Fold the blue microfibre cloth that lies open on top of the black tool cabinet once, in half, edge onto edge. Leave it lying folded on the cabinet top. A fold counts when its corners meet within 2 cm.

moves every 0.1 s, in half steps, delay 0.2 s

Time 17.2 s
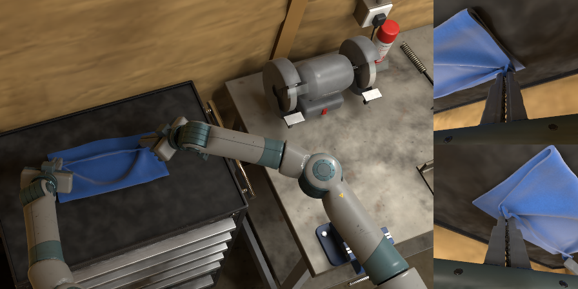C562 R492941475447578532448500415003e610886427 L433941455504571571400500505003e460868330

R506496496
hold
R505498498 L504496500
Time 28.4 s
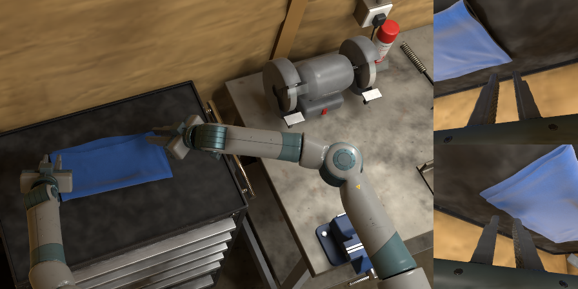C562 R499933475440571537448500414031e623882434 L431933452495565576400500494031e461861326

R544436406 L527438405491512501500
R544442406498500499506 L526442402491512501506
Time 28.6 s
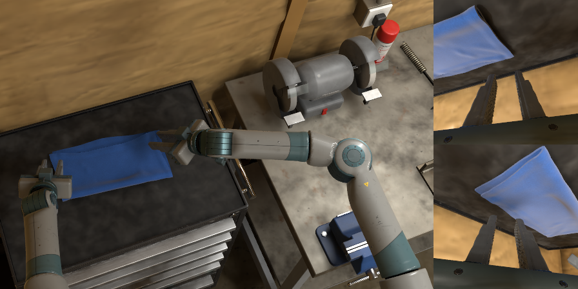C562 R502927468440570537448501415039e627877434 L432927445497566575400500496039e459858318

R542450411e529452497 L526450407494512500500
R535458421 L523460421494510500500
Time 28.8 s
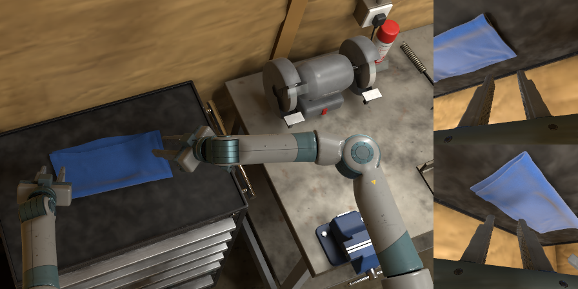C562 R505922461440570537448501415045e631872435 L434922437499568573400500500045e459855310

R524472447 L516474446
hold
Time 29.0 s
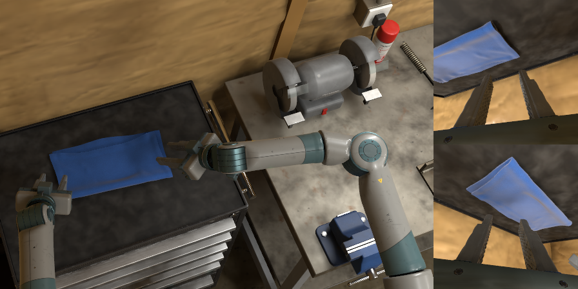C562 R509918453440570537448500415045e634868435 L436918430502569572400499503045e458853302

L506494492498502499500
R503498497
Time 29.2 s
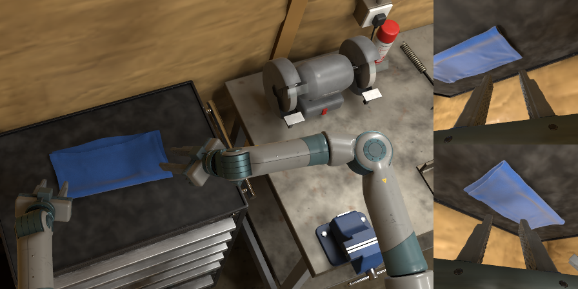C562 R511916449440571537448500415045e636864435 L437916425503570571400500504045e458852297

hold
hold
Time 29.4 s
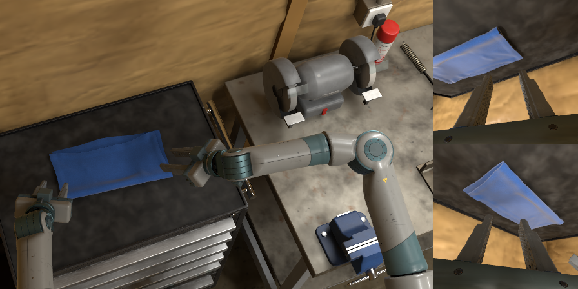C562 R511916449440571537448500415045e636864434 L437916425503570571400500505045e458852296

hold
hold
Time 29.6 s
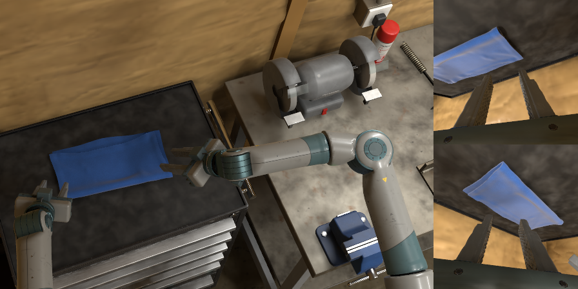C562 R511916449440571537448500415045e636864434 L437916425504570571400500505045e458852296

hold
hold
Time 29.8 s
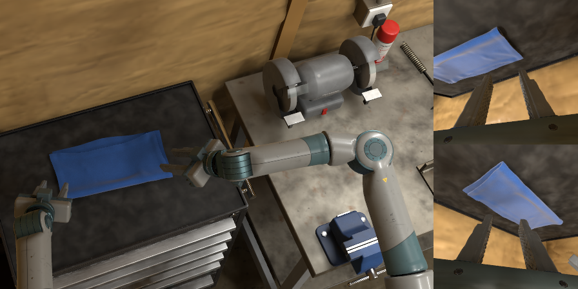C562 R511916448440571537448500415045e636864434 L437915425504570571400500505045e458852296

L503498497
hold
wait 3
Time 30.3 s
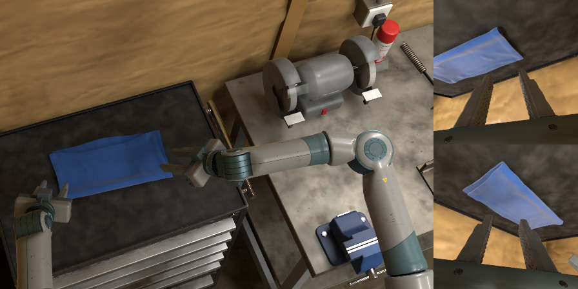C562 R511916448440571537448500415045e636864434 L437916425504570571400500505045e458852296

hold
hold
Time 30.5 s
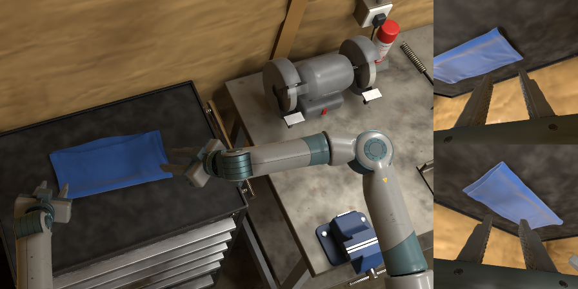C562 R511916448440571537448500415045e636864434 L437916425504570571400500505045e458852296

hold
hold
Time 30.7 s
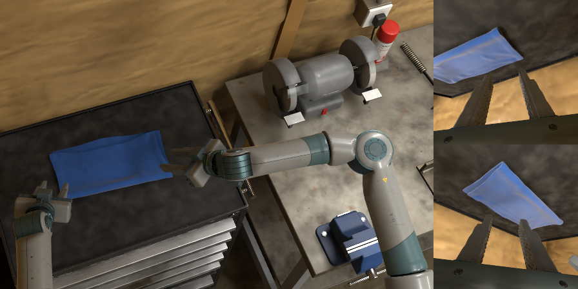C562 R511916448440571537448500415045e636864434 L437916425504570571400500505045e458852296

hold
hold
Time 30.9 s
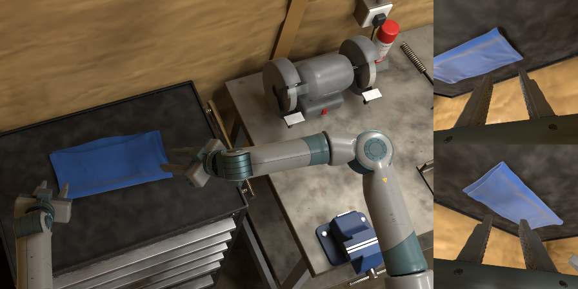C562 R511916448440571537448500415045e636864434 L437916425504570571400500505045e458852296

done
